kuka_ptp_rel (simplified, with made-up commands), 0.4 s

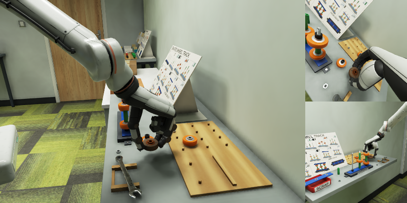R joints 39 16 110 33 39 -81, 567 -280 853, -3 1 -100, 100 1 -3, 40, tips 21 34 176, 33 95 178, 9 95 178, -15 61 79, -31 59 72. Torso joints 406. Base. Camera 313 -785 1192, 43 83 -35, 88 -47 -2

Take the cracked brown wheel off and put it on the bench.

PTP_REL {A1 0.00, A2 2.34, A3 1.19, A4 4.98, A5 -2.88, A6 -4.13}
GRIP(25.5)
